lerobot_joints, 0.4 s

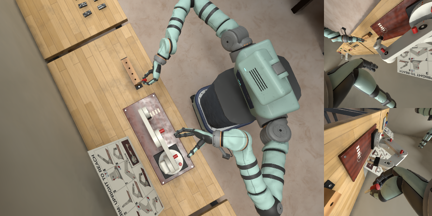R joints 42 83 -24 127 61 -32 -17, 566 -222 939, 84 -3 -54, 15 97 18, 9, tips 13 29 104, 18 51 105, 3 49 104. L joints 109 79 -48 134 86 -83 -25, 518 134 1176, 99 15 0, -13 84 53, 81, tips 13 11 103, 18 -89 104, 3 -90 105. Torso joints 141. Base. Camera 591 94 2055, -5 -14 -99, -94 34 0
{"right_j1.pos": 42.0, "right_j2.pos": 82.7, "right_j3.pos": -24.3, "right_j4.pos": 126.9, "right_j5.pos": 61.0, "right_j6.pos": -31.9, "right_j7.pos": -17.1, "right_grip.pos": 11, "right_thumb_x.pos": 12.9, "right_thumb_y.pos": 28.7, "right_thumb_z.pos": 103.6, "right_index_x.pos": 18.2, "right_index_y.pos": 51.2, "right_index_z.pos": 105.0, "right_middle_x.pos": 3.4, "right_middle_y.pos": 49.1, "right_middle_z.pos": 104.5, "left_j1.pos": 108.8, "left_j2.pos": 79.1, "left_j3.pos": -48.3, "left_j4.pos": 133.7, "left_j5.pos": 86.4, "left_j6.pos": -82.7, "left_j7.pos": -24.9, "left_grip.pos": 100, "left_thumb_x.pos": 12.9, "left_thumb_y.pos": 11.1, "left_thumb_z.pos": 103.1, "left_index_x.pos": 17.9, "left_index_y.pos": -89.4, "left_index_z.pos": 104.1, "left_middle_x.pos": 3.3, "left_middle_y.pos": -89.6, "left_middle_z.pos": 105.5, "t1.pos": 140.7, "forward.pos": 0.0, "left.pos": 0.0, "turn_left.pos": 0.0}

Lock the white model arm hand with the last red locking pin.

{"right_j1.pos": 36.7, "right_j2.pos": 75.5, "right_j3.pos": -21.4, "right_j4.pos": 131.0, "right_j5.pos": 45.6, "right_j6.pos": -29.2, "right_j7.pos": -21.8, "right_grip.pos": 0, "right_thumb_x.pos": 14.2, "right_thumb_y.pos": 37.0, "right_thumb_z.pos": 100.9, "right_index_x.pos": 17.6, "right_index_y.pos": 44.0, "right_index_z.pos": 102.8, "right_middle_x.pos": 3.6, "right_middle_y.pos": 47.7, "right_middle_z.pos": 104.0, "left_j1.pos": 108.8, "left_j2.pos": 79.1, "left_j3.pos": -48.3, "left_j4.pos": 133.7, "left_j5.pos": 86.3, "left_j6.pos": -82.7, "left_j7.pos": -24.8, "left_grip.pos": 100, "left_thumb_x.pos": 13.0, "left_thumb_y.pos": 11.1, "left_thumb_z.pos": 103.2, "left_index_x.pos": 17.6, "left_index_y.pos": -88.7, "left_index_z.pos": 104.3, "left_middle_x.pos": 3.4, "left_middle_y.pos": -89.8, "left_middle_z.pos": 105.4, "t1.pos": 140.7, "forward.pos": 0.0, "left.pos": 0.2, "turn_left.pos": 0.0}
